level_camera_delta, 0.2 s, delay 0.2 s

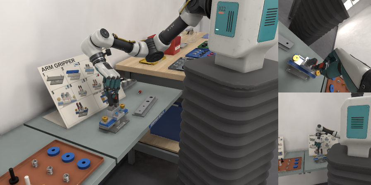R -127 427 944, -10 98 -19, 87 -1 -49, 8, tips 15 31 125, 15 63 126, 6 44 66, -10 41 59, -21 41 53. Base. Camera 591, 0 41 91, 100 1 0

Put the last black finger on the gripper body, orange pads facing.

R500502500500500500492t500503499i500497499m500500501r499501501l500499500
